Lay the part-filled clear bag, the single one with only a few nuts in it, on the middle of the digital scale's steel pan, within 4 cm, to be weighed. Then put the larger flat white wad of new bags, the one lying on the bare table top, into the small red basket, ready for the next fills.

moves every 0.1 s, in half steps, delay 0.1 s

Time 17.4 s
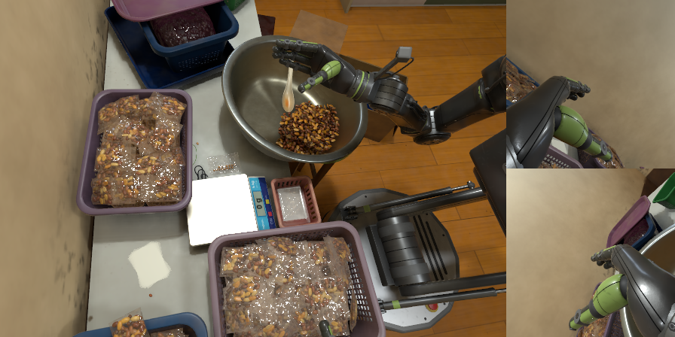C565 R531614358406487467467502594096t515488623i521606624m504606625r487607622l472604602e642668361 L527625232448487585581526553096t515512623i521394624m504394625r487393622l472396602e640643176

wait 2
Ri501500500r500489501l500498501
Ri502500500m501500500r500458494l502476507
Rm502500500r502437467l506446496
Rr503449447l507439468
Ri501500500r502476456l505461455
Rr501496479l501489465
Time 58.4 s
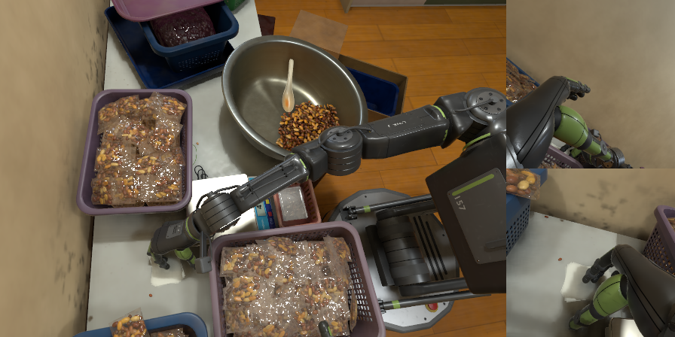C565 R469688272495593465400498509057t516488623i521555626m505564624r490540566l479539559e562642326 L527625232448487585581526553096t515512623i521394624m504394625r487393622l472396602e625692197

hold
R500494496
R501490492498498502500
R499488488488496505500e497498514
R497492490479494506500
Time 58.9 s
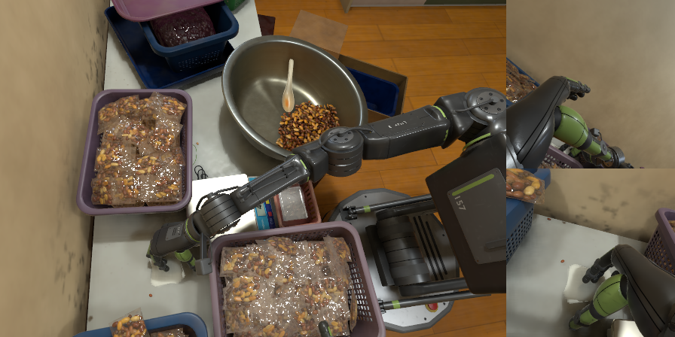C565 R469686270494592461400497507057t516488623i521555626m505564624r490540566l479539559e562642327 L527625232448487585581526553096t515512623i521394624m504394625r487393622l472396602e625692197

R499494494484494505500
hold
hold
hold
hold
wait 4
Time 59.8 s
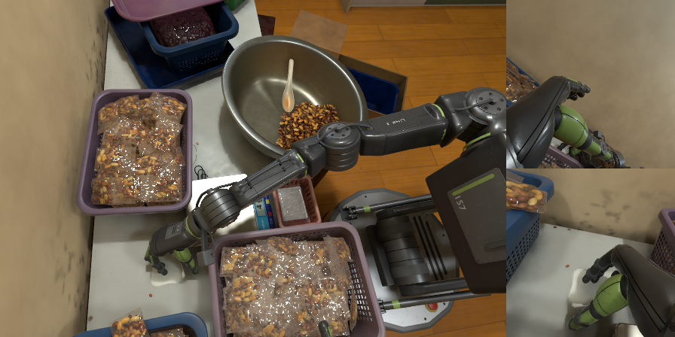C565 R468686269494589455400496505057t516488623i521555626m505564624r490540566l479539559e562643329 L527625232448487585581526553096t515512623i521394624m504394625r487393622l472396602e625692197

Rt499513501i503532500m501529501
Rt499501500i502541501m501541501
Rt500497499m501535500
Rt500493499i501524497m501518499
Rt500496499
Rt500499500i501508498
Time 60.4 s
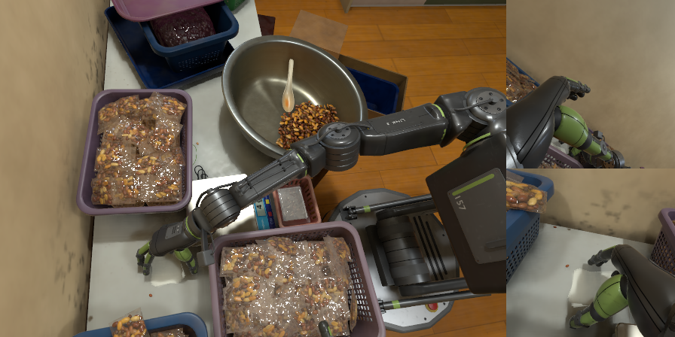C565 R468686269494589455400496505096t515489623i523598627m506604625r490540566l479539559e562643329 L527625232448487585581526553096t515512623i521394624m504394625r487393622l472396602e625692197

Ri500503499m500501500
hold
hold
R502500502
R502504504
R499508506
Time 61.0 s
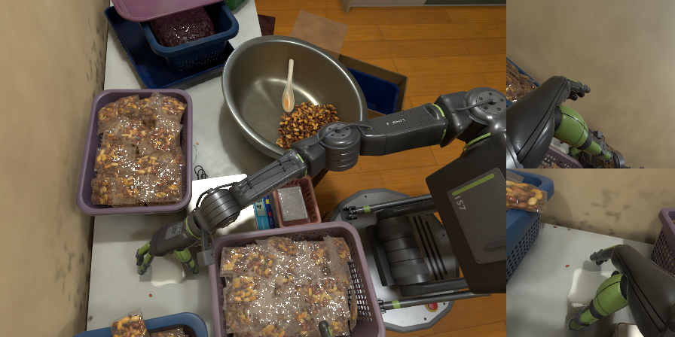C565 R468687269494589455400496505096t515488623i524606624m506606625r490540566l479539559e562643329 L527625232448487585581526553096t515512623i521394624m504394625r487393622l472396602e625692197

R499508506
R500508502
R502508502
R502510502
R502510504
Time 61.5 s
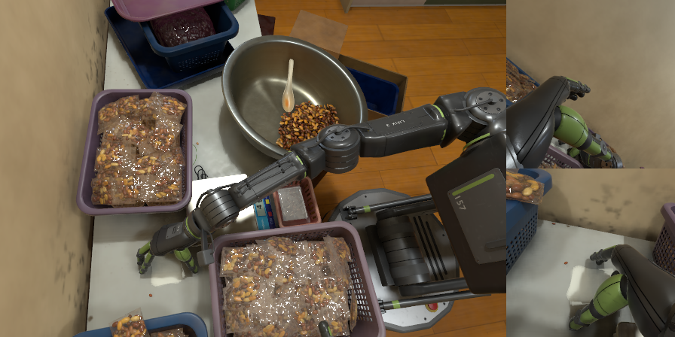C565 R468689270494589455400495505096t515488623i524606624m507606625r490540566l479539559e562644328 L527625232448487585581526553096t515512623i521394624m504394625r487393622l472396602e625692197

R502498500500500500500
R502496500
Rm499500500
hold
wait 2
Rm499500501
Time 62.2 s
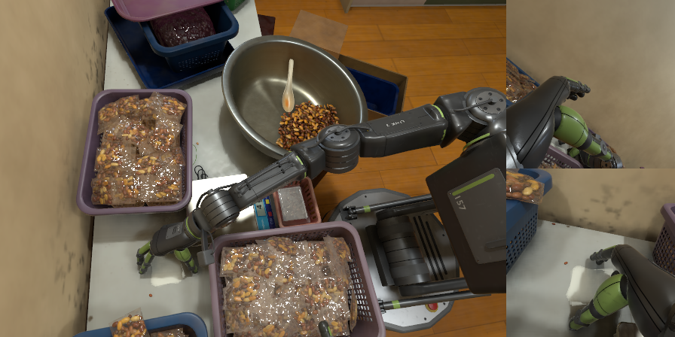C565 R468689270494589455400495505096t515488623i524606624m507607625r490540566l479539559e562644328 L527625232448487585581526553096t515512623i521394624m504394625r487393622l472396602e625692197

R502496502
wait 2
R502498502
hold
Rt500505501i500495501m500495499
hold
Rt500505501i500493501
Rt500507500i500494500m500494500
